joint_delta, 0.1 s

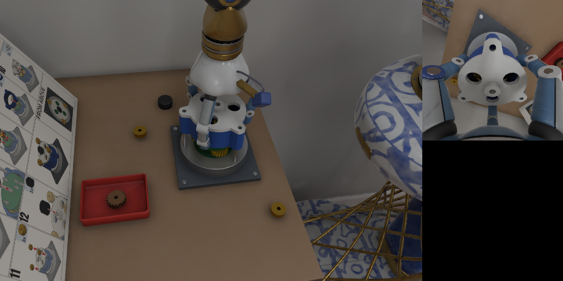R joints 7 31 0 117 -1 31 -7, 465 -46 92, 0 -1 -100, 100 3 0, 91, tips 0 -55 147, 46 27 146, -45 26 146. Torso joints 572. Base. Camera 568 404 565, -14 -64 -75, -99 16 5

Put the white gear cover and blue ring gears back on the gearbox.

R500507500500500492500485t500516499i477489497m522487496 B500500500
